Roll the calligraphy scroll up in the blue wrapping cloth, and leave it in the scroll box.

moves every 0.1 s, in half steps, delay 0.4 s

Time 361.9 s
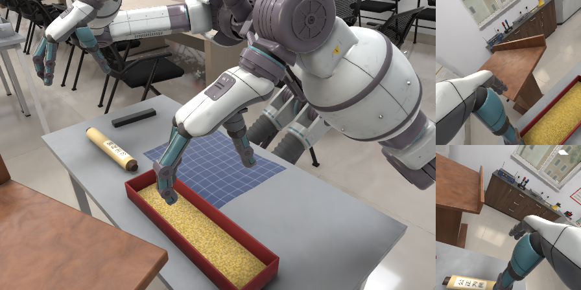C534 R411578456500600500412500453119t521487652i530630654m506630655e391577560 L497581354500600500588500547119t521513652i530370654m506370654e603599389

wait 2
R497500500
B499501500
R494500501 B498501501
R494500501 B497501501
R493500502 B497501501
R490500503 B496502501
R488500503 B496502501
R488500503500502500500 B495502502
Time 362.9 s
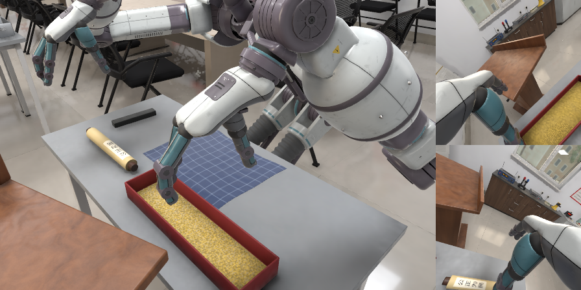C534 R411578455500600500412500453119t521487652i530630654m506630655e392577560 L498582354500600500588500547119t521513652i530370654m506370654e605599389

R486500502 B495502502
R485500503 B494503502
R484498505 B493503502
R482500504 B493503502
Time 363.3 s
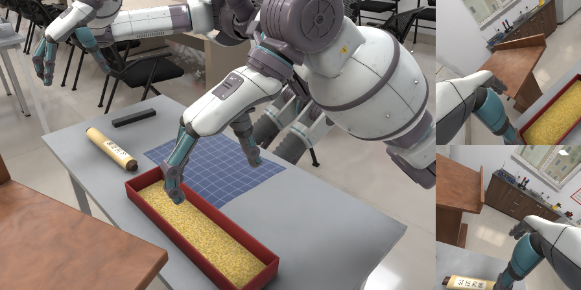C534 R411578456500600500412500453119t521487652i530630654m506630655e394577561 L500581354500600500588500547119t521513652i530370654m506370654e607599389

R481500505500502500500 B493503503
R478500506 B492504503
R476500505 B491504503
R478500503 B491504503
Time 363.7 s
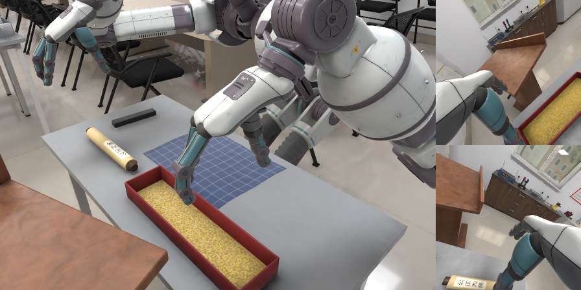C534 R411578456500600500412500453119t521487652i530630654m506630655e396577562 L504582354500600500588500548119t521513652i530370654m506370654e611599390

R476500505500502500500 B490505503
R472500507 B490505503
R472500507 B489505503
R470500507499502502500 B489505504
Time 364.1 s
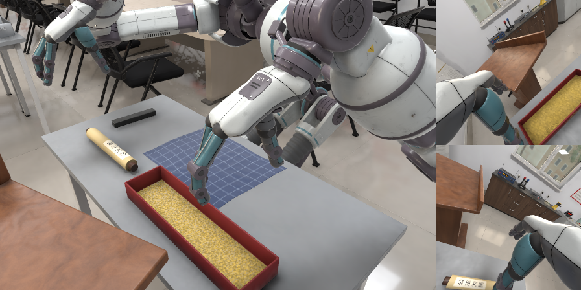C534 R411578456500600500412500453119t521487652i530630654m506630655e400578563 L510582353500600500587500548119t521513652i530370654m506370654e617600391

R470500507 B489505504
R470498507 B488505504
R468500506500502500500e497492518 B488506504
R467500507 B487506504
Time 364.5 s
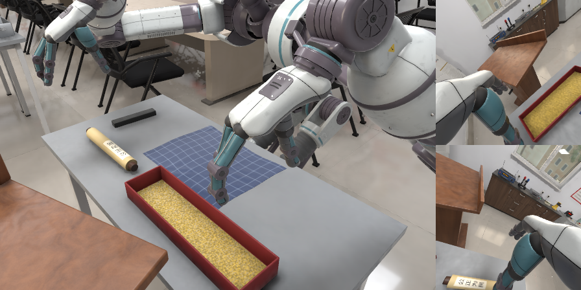C534 R411578456501600500412501453119t521487652i530630654m506630655e404578565 L517582353500600500587500549119t521513652i530370654m506370654e624600392

R467498507500502500500 B487506504
R466500509500502500500 B486506505
R463500509 B486506505
R464500508499502502500 B486506505
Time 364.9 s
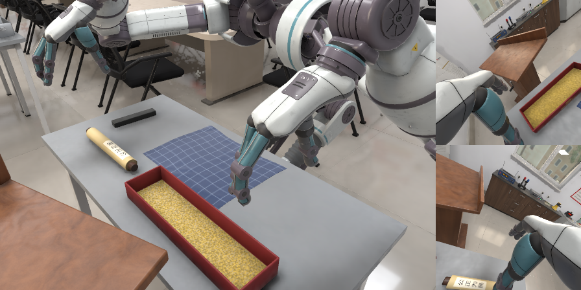C534 R411578456500600500412500453119t521487652i530630654m506630655e408577566 L524581353500600500586500550119t521513652i530370654m506370654e629600393

R463500509 B486507504
R461502508500502500500 B486507505
R461500508500502500500 B485507505
R461500508500502500500 B485506505
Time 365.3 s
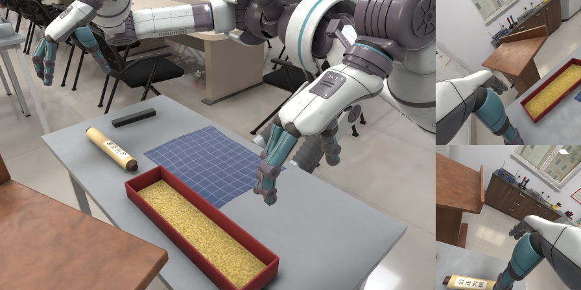C534 R411578456501600500412501453119t521487652i530630654m506630655e413577568 L533581353500600500586500551119t521513652i530370654m506370654e638599394

R460500510 B485507505
R460500510499502502500 B484507505
R458500509499504502500 B484507505
R460498510 B484507505
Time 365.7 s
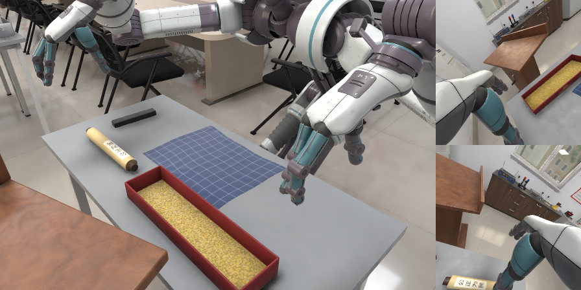C534 R411578455500600500412500453119t521487652i530630654m506630655e421577569 L544582353500600500585500553119t521513652i530370654m506370654e649599396

R460500510500502500500e498492513 B484507505
R458500509 B484507505
R457500510500502500500 B484508506
R457500510 B484508506
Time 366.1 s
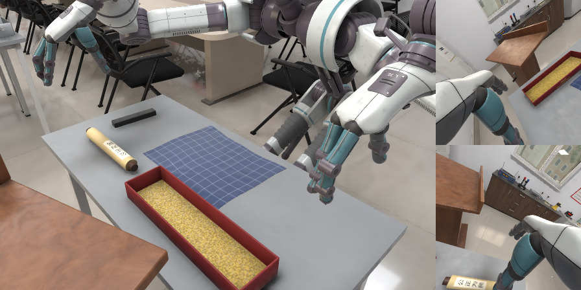C534 R411578456500600500411500453119t521487652i530630654m506630655e428577570 L555581354500600500584500554119t521513652i530370654m506370654e659599398

R458500509499504502500 B484507505
R458500509 B484507505
R456502512 B484507505
R457500510500502500500 B484507505
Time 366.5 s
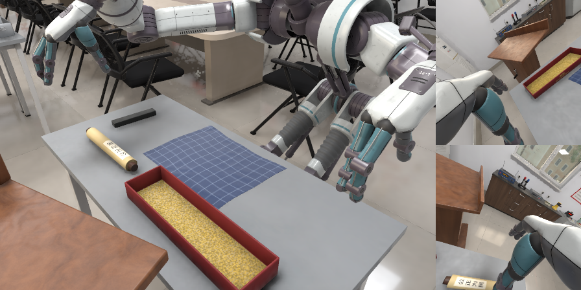C534 R411578456501600500412501453119t521487652i530630654m506630655e435576570 L566581354500600500583500556119t521513652i530370654m506370654e670599400

R458500509 B484507506
R460500507500502500500 B484508506
R460500510 B484508505
R460498510499504502500 B484507505
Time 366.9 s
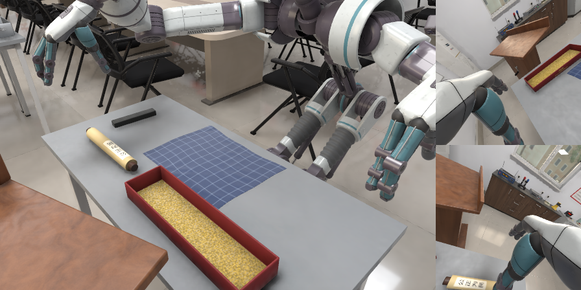C534 R411578456500600500412500453119t521487652i530630654m506630655e442576571 L576581355500600500582500557119t521513652i530370654m506370654e679599403

R460500510e498490509 B484507505
R457502510 B485507505
R460500510500502500500 B485507505
R461502508 B485507505
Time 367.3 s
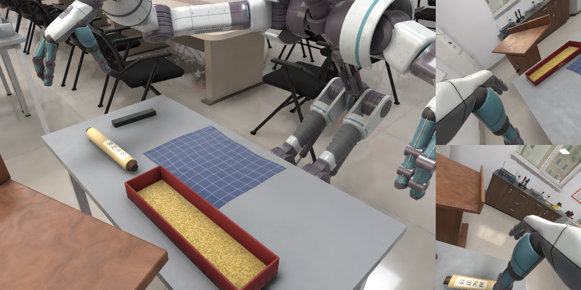C534 R412578456501600500412501453119t521487652i530630654m506630655e449575570 L587582356500600500581500558119t521513652i530370654m506370654e690599405

R461500508500502503500 B485507505
R463498509500502503500 B486506505
R463498509499502502500 B486506505
R464500508 B486506504
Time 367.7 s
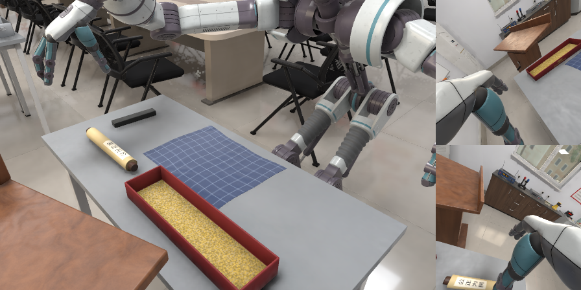C534 R411578456501600500412501453119t521487652i530630654m506630655e454574570 L596581357500600500581500559119t521513652i530370654m506370654e697599407

R464502508500502500500 B486506504
R465500506 B487506505
R467500507499502502500 B487506505
R467500507 B487506504
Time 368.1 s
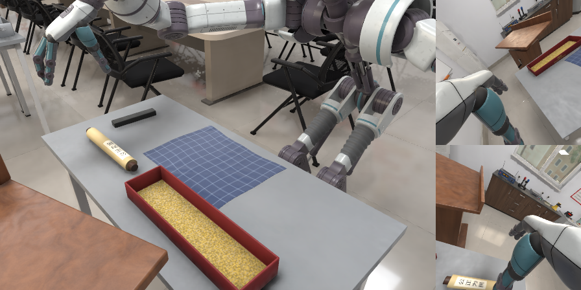C534 R411578456500600500412500453119t521487652i530630654m506630655e463573568 L607581358500600500580500561119t521513652i530370654m506370654e708599410

R468500509500502500500 B488506504
R470500507500502500500 B489505504
R471502505 B489505504
R471502505502502501500 B489505503
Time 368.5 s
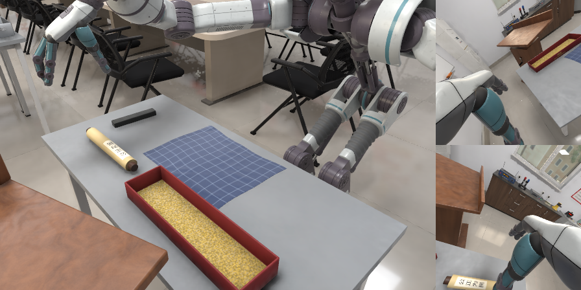C534 R412578455500600500412500453119t521487652i530630654m506630655e469572567 L616582359500600500579500562119t521513652i530370654m506370654e716599413

R472500507 B489505503
R476498505499502502500 B490504503
R476500505 B491504503
R475500506 B491504503
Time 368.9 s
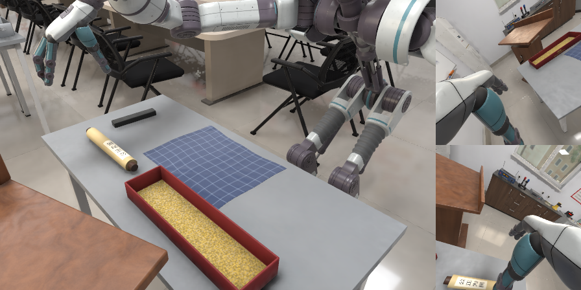C534 R412578455501600500412501453119t521487652i530630654m506630655e473571565 L623581360500600500578500562119t521513652i530370654m506370654e721599414

R476502505500502500500 B491504503
R482498504e500488500 B492504503
R482498504 B493504503
R481500505 B493503502
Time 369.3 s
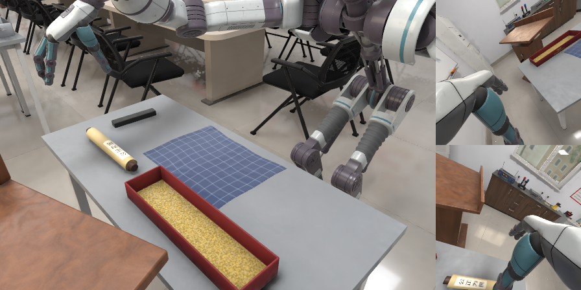C534 R412578456500600500412500453119t521487652i530630654m506630655e479570564 L630581361500600500577500563119t521513652i530370654m506370654e729599417

R482504504 B494503502
R485502503500502500500 B495502502
R486500502 B495502502
R489500502 B495502501
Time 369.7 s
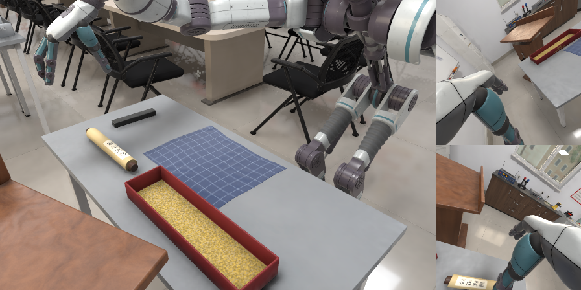C534 R412577455500600500412500453119t521487652i530630654m506630655e482568563 L635581362500600500577500564119t521513652i530370654m506370654e732599418

R490498503 B496502501
R490498503 B497502501
R492502501 B497501501
R496502499
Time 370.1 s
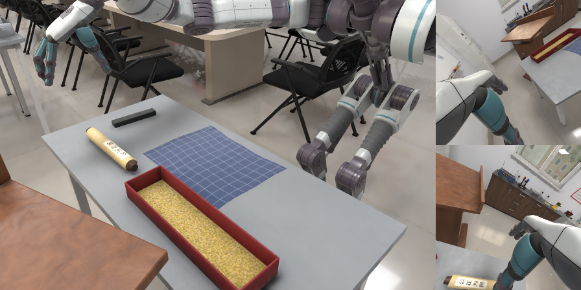C534 R412578455501600500412501453119t521487652i530630654m506630655e485567561 L639581362500600500577500564119t521513652i530370654m506370654e737599419

R497500500 B499501501
hold
R498500499 B499500500
hold
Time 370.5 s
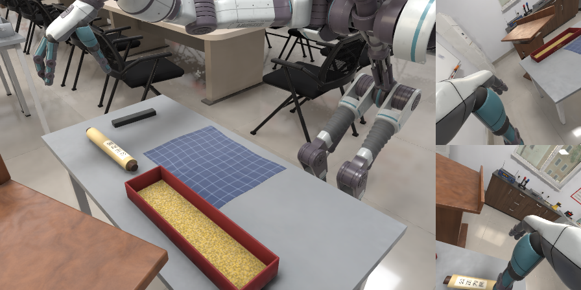C534 R412578456500600500412500453119t521487652i530630654m506630655e487567561 L641582363500600500576500565119t521513652i530370654m506370654e738599420

hold
hold
hold
R500502500 L497502500
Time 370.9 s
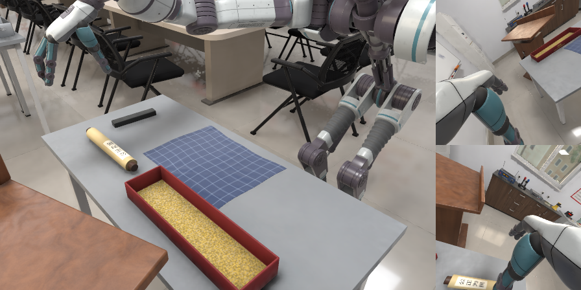C534 R412578455500600500412500453119t521487652i530630654m506630655e487567561 L642582363500600500576500565119t521513652i530370654m506370654e739599420

R502510501500498500500t500503501i500497501m500496500 L484506511t500497501i500503501m500504500
R504520505t500507501i500493501m500493500 L467512523t500493501i500507501m500507500
R504530508500496500500t500510501i500490501m500490500 L453516532t500490501i500510501m500510500
R504534508500494500500t500510500i500490500m500490500 L445518536t500490500i500510500m500510500
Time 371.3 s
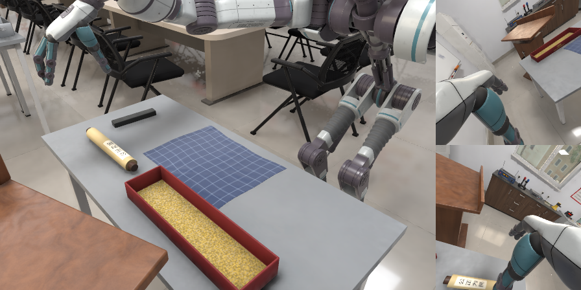C534 R412578456500600500412500453119t521487652i530630654m506630655e487567561 L642581363500600500576500565119t521513652i530370654m506370654e738599420

R504536508500494500500t500510500i500491500m500489500 L437522540t500490500i500509500m500511500
R508538506500494500500t500510500i500491500m500489500 L433524545t500490500i500509500m500511500
R507544508500494500500t500510500i500490500m500489500 L428526551t500490500i500510500m500511500
R506544509500494500500t500505500i500491500m500495500 L423526555t500489500i500510500m500510500
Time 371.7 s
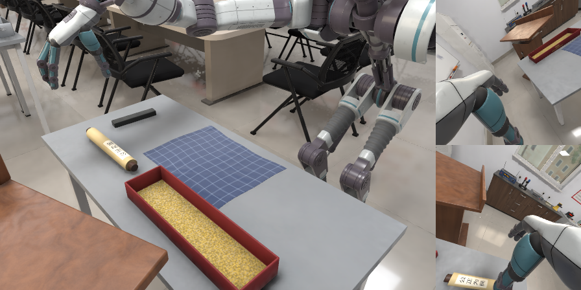C534 R413581456500600500413500451108t522494653i530621655m506623654e486570563 L636584367500600500576500565108t522506653i530379655m506377654e739597420

R504542508500494497500t500504500i500497500m500495500 L427526550t500489500i500510500m500510500
R501536508500494497500t500504500i500497500 L439524541t500490500i500510500m500510500e509354504
R503536510500494500500t500507500i500497500 L441522538t500490500i500511500m500511500e492348507
R506538509500494500500t500501500i500499500e498518526 L435524543t500491500i500505500m500505500
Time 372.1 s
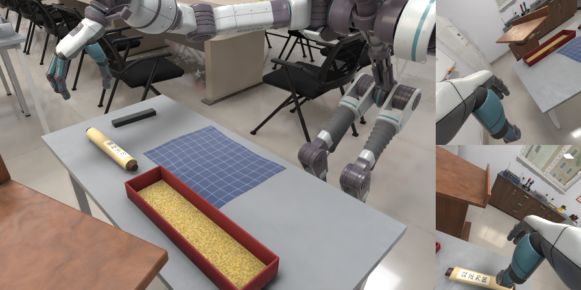C534 R414591458499600500415500447079t522508653i530607655m506607654e485578569 L619590378501600500576499565078t522492653i530393655m506393654e740580417

R507544510500494500500t499500500 L428526548t500498500i500505500m500505500
R506546509500494500500t500499500 L423528552t500498500
R504548511500494500500 L418530555i500503500m500501500
R506548509500492500500 L418530555t500492499i500507499m500503500
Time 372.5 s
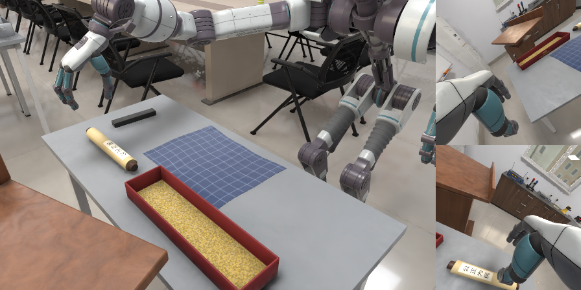C534 R415599460500600500418500443069t522514653i530603655m506604654e485582573 L605595387501600500576499565052t522479653i530406655m506406654e738545418

R506546509500492500500 L419530554t500499500i500500499m500501500
R506544509498494499500 L421530551i500498500e403458482
R506542509498494499500 L426528547t500502500m500499500e409476481
R506540509501494498500 L435526543e417480484
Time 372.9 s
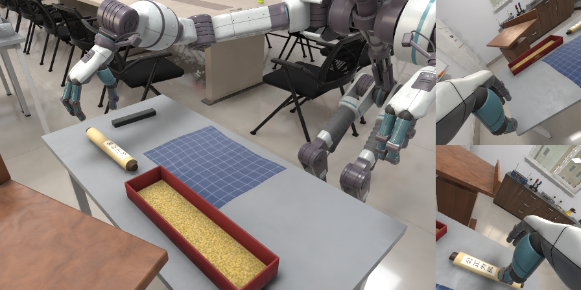C534 R416609462499600501420500439070t521513653i530603655m506604654e485588578 L588601398501600500576499565046t522476653i530410655m506409654e719521416

R505534506500494500500 L441522541
R505528506500496500500 L452518536
R502526507500496500500 L460516530
R502514504 L473510519
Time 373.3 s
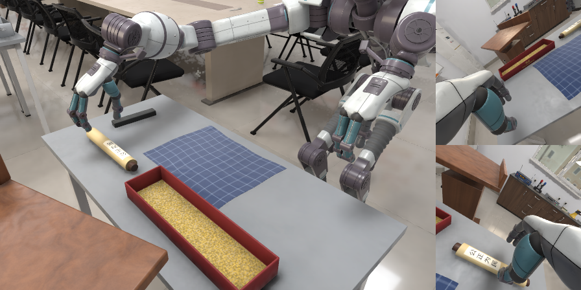C534 R417619464500600500424500435070t521513653i530603655m506604654e485594582 L572608409501600500576499565044t522474653i530410655m506410655e698513413

R502508501
R501500498
hold
hold
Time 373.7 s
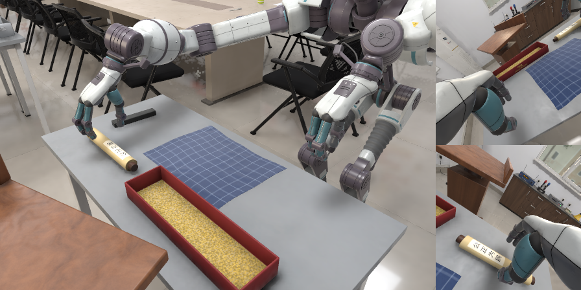C534 R418625466500600500426500433070t521513653i530603655m506604654e486596584 L562611416501600500576500565044t522474653i530409655m506410655e686510412

hold
hold
R499502502
hold
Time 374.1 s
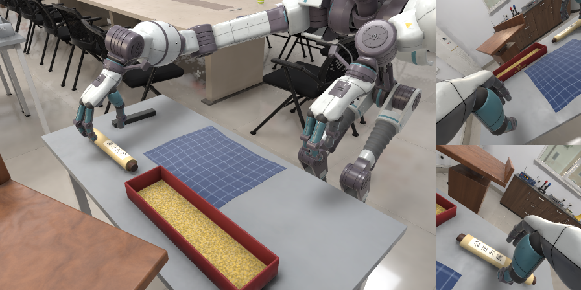C534 R418625466500600500426500433070t521513653i530603655m506604654e486596584 L562612416500600500576500565044t522474653i530409655m506410655e686510412

hold
hold
R500508500
R500516500
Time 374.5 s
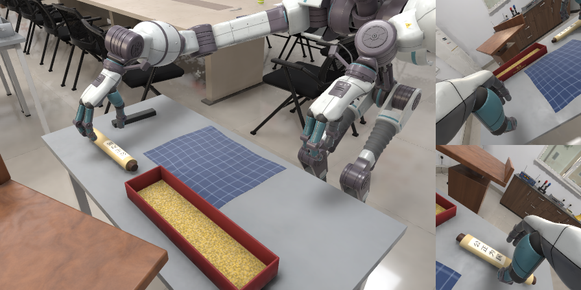C534 R418625466500600500426500433070t521513653i530603655m506604654e486597584 L562612416500600500576500565044t522474653i530409655m506410655e686510412

R501526498
R501530498e500506503
R500532497
R498530499
R501532498
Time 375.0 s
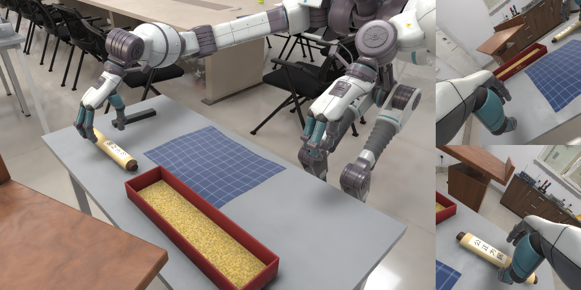C534 R418627466500600500426500433070t521513653i530603655m506604654e486597585 L562612416500600500576500565044t522474653i530409655m506410655e686510412

R501530498
R501524498
R501520498
R500512500
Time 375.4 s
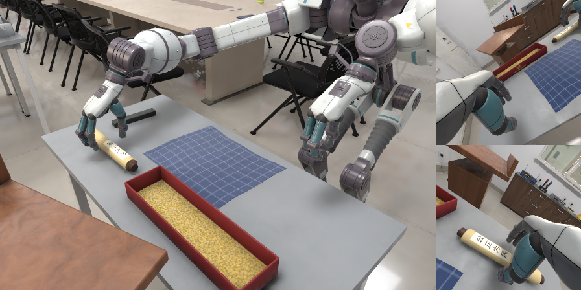C534 R418634465500600500426500433070t521513653i530603655m506604654e486599585 L562612416500600500576500565044t522474653i530409655m506410655e686510412

hold
hold
R500500500
hold
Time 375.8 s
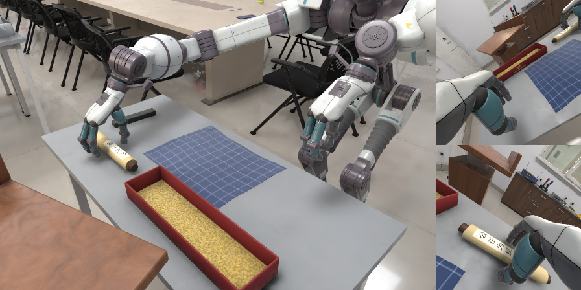C534 R418639465500600500426500433070t521513653i530603655m506604654e487602585 L562612416500600500576500565044t522474653i530409655m506410655e686510412

hold
hold
R501500498
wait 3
Rt500503500i500497500m500496500
Rt500505500i500496500m500495500
Ri500496500m500495500
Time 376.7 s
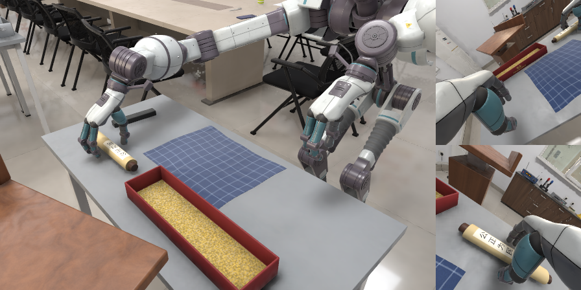C534 R418639465500600500426500433070t521513653i530603655m506604654e487602585 L562612416500600500576500565044t522474653i530409655m506410655e686510412

Rt500504500i500495500m500495500
Rt500504500i500495500m500495500
Rt500504500i500495500m500495500
Rt500504500i500494500m500495500
Rt500504500i500494500m500495500
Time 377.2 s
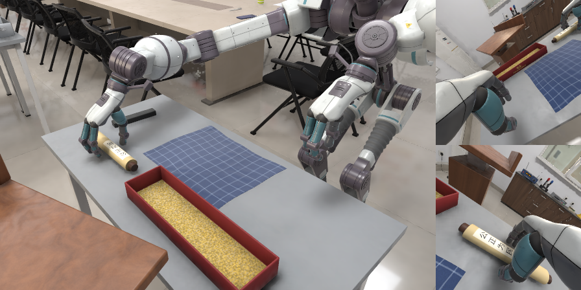C534 R418639465500600500426500433060t522518653i530598655m506598655e487602585 L562612416500600500576500565044t522474653i530409655m506410655e686510412

Rt500504500i500494500m500495500
Rt500504500i500494500m500495500
Rt500504500i500493500m500495500
Rt500504500i500493500m500495500
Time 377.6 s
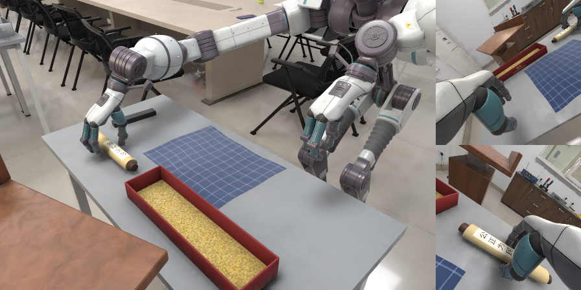C534 R418639465500600500426500433048t522522653i530591655m506591655e487602585 L562612416500600500576500565044t522474653i530409655m506410655e686510412

Rt499505500i500500499m500495500
Rt499500500m500495500
Rt500504499i500494499m500499499
Rt501512497i500489498m500497498
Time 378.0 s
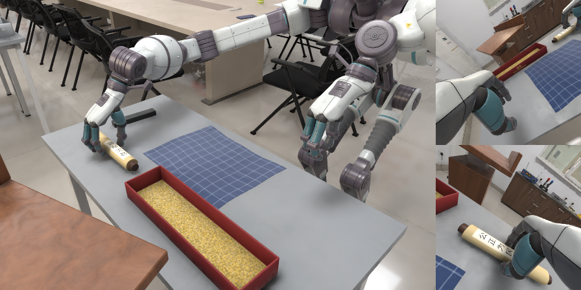C534 R418639465500600500426500433038t522526653i530584655m506586655e487602585 L562612416500600500576500565044t522474653i530409655m506410655e686510412

Rt502520496i500485497m500494498
Rt502522495i500485496m500493498
hold
R502492501
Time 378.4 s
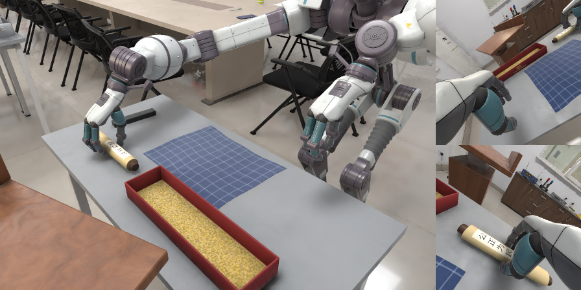C534 R418639465500600500426500433034t522528653i530582655m506583654e487602585 L562612416500600500576500565044t522474653i530409655m506410655e686510412

R506480502
R508466503
R511460506
R516460505
R519468505
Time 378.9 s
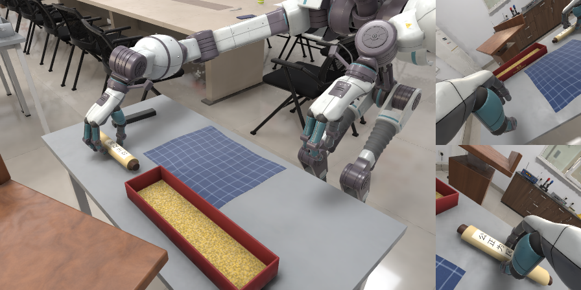C534 R419638465500600500426500433033t522529653i530582655m506582654e487602585 L562612416500600500576500565044t522474653i530409655m506410655e686510412

R525474504e496488512
R532478504e496490515
R542480501e499496514
R551486496e499500512
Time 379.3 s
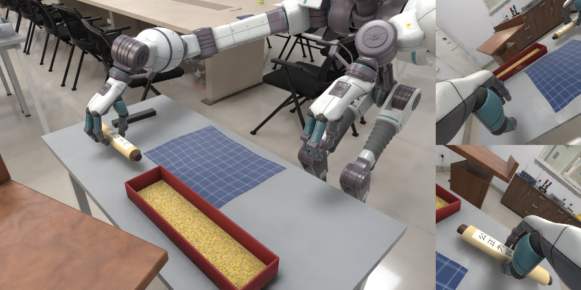C534 R421631466499600500426500433033t522529653i530582655m506582654e486600587 L562612416500600500576500565044t522474653i530409655m506410655e686510412

R558488494501502498500
R563488493
R568488489
R571492489
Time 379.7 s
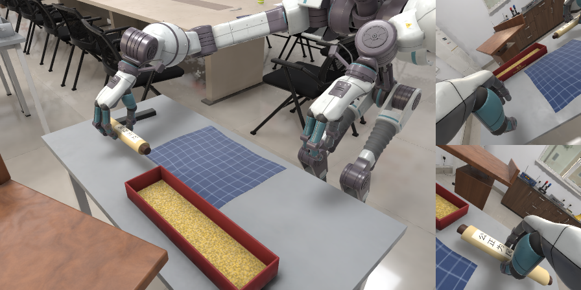C534 R430626467499600500426499433033t522529653i530582655m506582654e486599591 L562612416500600500576500565044t522474653i530409655m506410655e686510412

R572494487
R570494488
R568498484500502497500e500502493
R566500482e501502488
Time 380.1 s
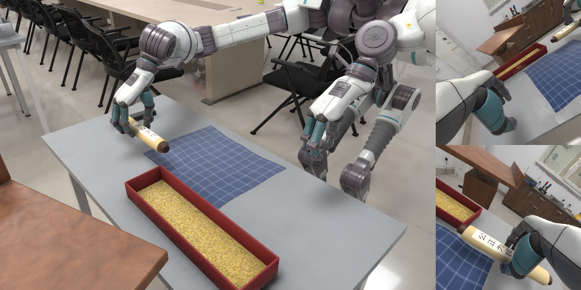C534 R445624465499600500425500434033t522529653i530581655m506582654e486600592 L562612416500600500576500565044t522474653i530409655m506410655e686510412

R569502479e503506482
R571502476e504508475
R573504477e503508472
R570506478500502500500e505510474
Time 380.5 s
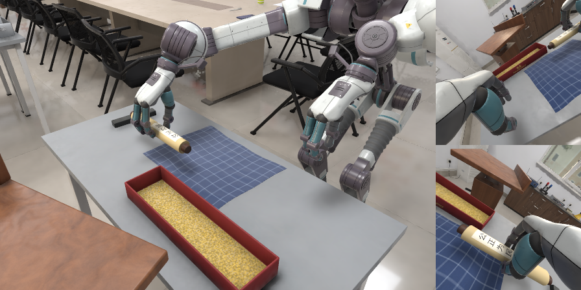C534 R460624462500600500425500434033t522529653i530581655m506582654e486601590 L562612416500600500576500565044t522474653i530409655m506410655e686510412

R564508478e505510474
R559512479
R551512483
R544512486
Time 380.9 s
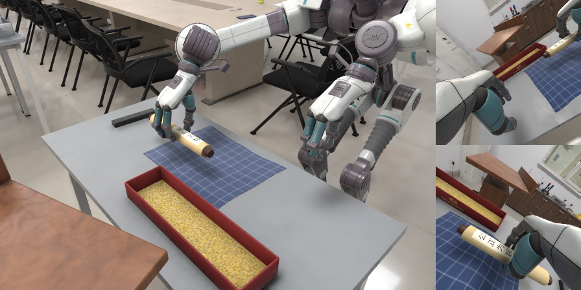C534 R475625457500600500424500435033t522529653i530581655m506582654e487603585 L562612416500600500576500565044t522474653i530409655m506410655e686510412

R540512487
R533514490
R526520492
R521528496
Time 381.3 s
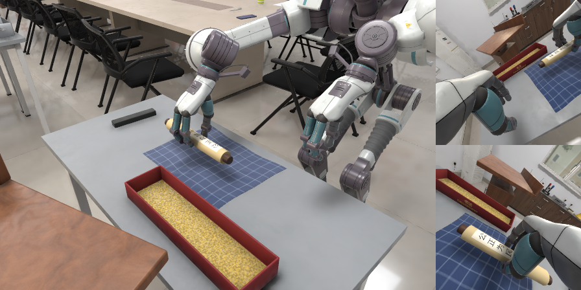C534 R487628453500600500424500435033t522529653i530581655m506582654e489606580 L562612416500600500576500565044t522474653i530409655m506410655e686510412

R514530498
R510528497e504508501
R507524498e502506501
R503518500e502506501
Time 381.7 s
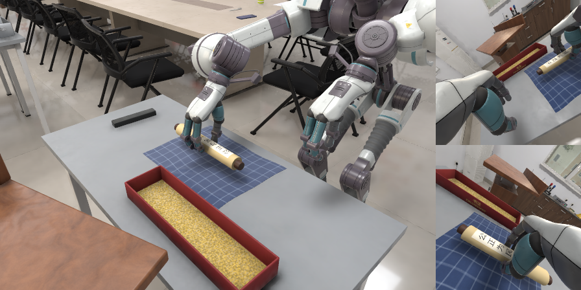C534 R492631452500600500424500435033t522529653i530581655m506582654e490608578 L562612416500600500576500565044t522474653i530409655m506410655e686510412

R502512501
R500506500
Rt503522495i499484496
hold
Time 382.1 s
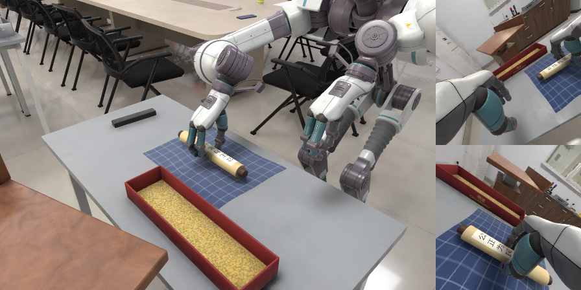C534 R494637451500600500424500435033t522529653i530581655m506582654e490611578 L562612416500600500576500565044t522474653i530409655m506410655e686510412

hold
hold
R500500500t501511498i500492498m500497499
Rt500501500i501500500m501500500
